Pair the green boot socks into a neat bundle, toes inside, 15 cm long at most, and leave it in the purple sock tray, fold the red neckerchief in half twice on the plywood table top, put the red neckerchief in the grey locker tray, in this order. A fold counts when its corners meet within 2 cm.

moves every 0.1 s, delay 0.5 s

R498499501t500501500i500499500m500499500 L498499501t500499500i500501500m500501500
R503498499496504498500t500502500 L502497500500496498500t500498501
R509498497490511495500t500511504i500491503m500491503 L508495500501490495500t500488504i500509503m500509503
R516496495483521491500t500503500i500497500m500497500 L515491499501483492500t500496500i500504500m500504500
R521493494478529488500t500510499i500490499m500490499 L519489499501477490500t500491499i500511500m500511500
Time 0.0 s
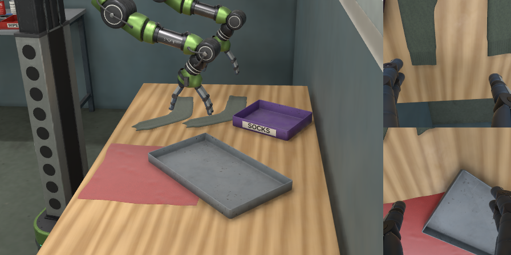C525 R491681678500600500596500470126t500425646i512574647m488574647e430595696 L523681783501600501404501529126t500575645i512426647m488426647e461595802

R522489496477535486500i500492498m500492498 L522486500501473489500t500494498
R521485499477540484500t500508499i500491499m500491499 L523484501501470490500t500492499i500509499m500509499
R516482503480544482500t500510499i500489499m500489499 L522481501500467490500t500490499i500509499m500509499
R512479508483546481500t500511500i500488500m500488500 L520480501499466492500t500490499i500510499m500510499
R506478514488547481500t500511500i500488500m500488500 L517479501499466493500t500489500i500511500m500511500
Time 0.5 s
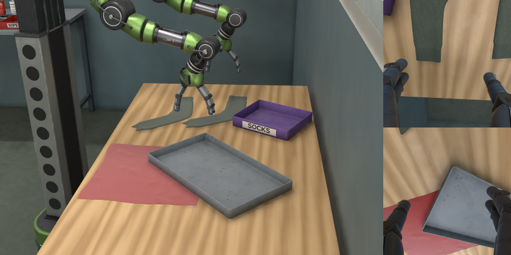C525 R495681677505599487590490457119t500432647i512568648m488568648e428597698 L527680783506600502402506517118t500568647i512432648m488432648e461595803

R501477520492548481500t500512500i500487500m500487500 L515479501498466495500t500488500i500512500m500512500
R497477526497549481500t500511500i500488500m500488500 L512479500497466496500t500488500i500512500m500512500
R495478532501549481500t500511500i500488500m500488500 L509478500496466497500t500488500i500512500m500512500
R494479537506549481500t500512500i500488500m500488500 L507477498495466499500t500488500i500512500m500512500
R493479543510549482500t500512500i500490500m500490500 L505475497494466500500t500488500i500512500m500512500
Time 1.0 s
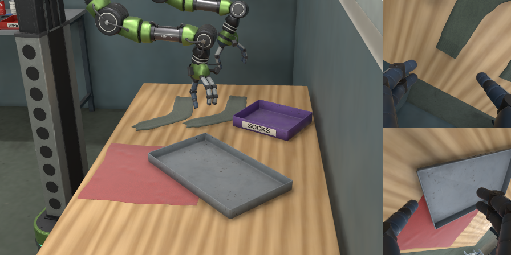C525 R504673677509587452539453421083t500449646i512549647m488549647e420604705 L538672784518598510407520468085t500552645i512449646m488449646e461596805

R492479549514548483500t500509498i500494499m500494499 L502475496493466502500t500491498i500507499m500507499
R491478555519546483500t500520494i500484496m500484496 L500474496492467504500t500480494i500515496m500515496
R492477558522543484500t500505499i500497500m500497500 L499474494491469505500t500497500i500503500m500503500
R493474559525540486500t500512497i500491498m500491498 L498474493491471506500t500490498i500509499m500509499
R494474555525534488500t500492503i500506502m500506502 L497477492491475506500t500508503i500496502m500496502
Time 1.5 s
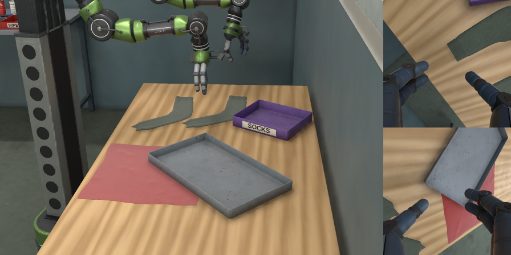C525 R502664690497588452467454418048t500467646i512531647m488531647e411611711 L542663784515598513435520427049t500533646i512467647m488467647e460598808

R495475548523528490500 L496480492492479506500i500496501m500496501
R495481534517519493500 L497486494494486505500
R497488520510511497500t500496501 L497491496497492503500
hold
hold
